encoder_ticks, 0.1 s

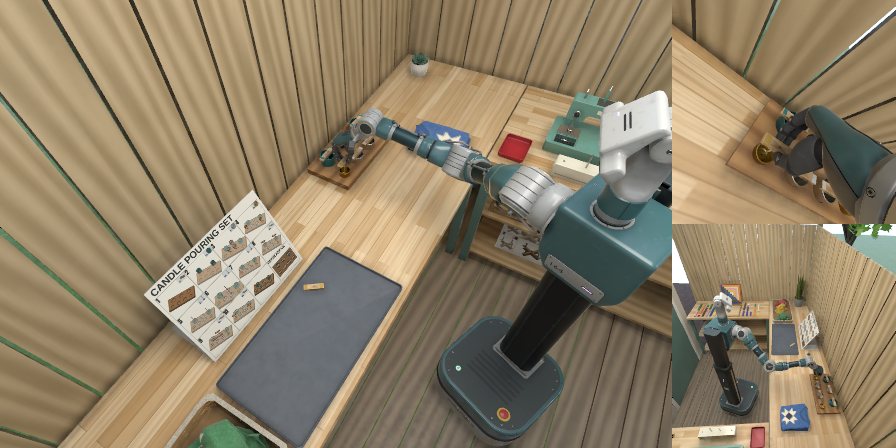R joints -35 48 76 64 44 -63 2, 105 -824 102, 0 1 -100, 36 -93 -1, 15, tips 15 33 124, 23 63 125, 6 63 125, -10 41 61, -21 40 55. Torso joints 697. Base. Camera 767 98 1187, -33 -51 -79, -79 61 -6
1652,2597,2912,2778,2554,1327,2069,15,15,33,124,23,63,125,6,63,125,-10,41,61,-21,40,55,697,0,0,2048

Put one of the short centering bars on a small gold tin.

1662,2594,2898,2755,2566,1349,2052,0,15,36,124,23,60,125,6,61,124,-10,41,61,-21,40,55,696,0,0,2048
